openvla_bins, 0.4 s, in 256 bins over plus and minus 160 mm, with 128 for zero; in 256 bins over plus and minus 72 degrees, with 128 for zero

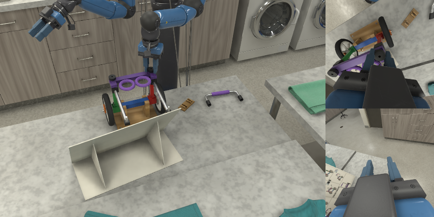R -505 -293 1265, -61 77 -20, -74 -46 49, 40. L -50 -169 1360, -1 73 68, 96 20 -20, 29. Base. Camera 1062, 0 -73 -68

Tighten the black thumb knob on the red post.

128 128 128 128 128 128 109 129 128 128 128 125 125 109 128 128 128
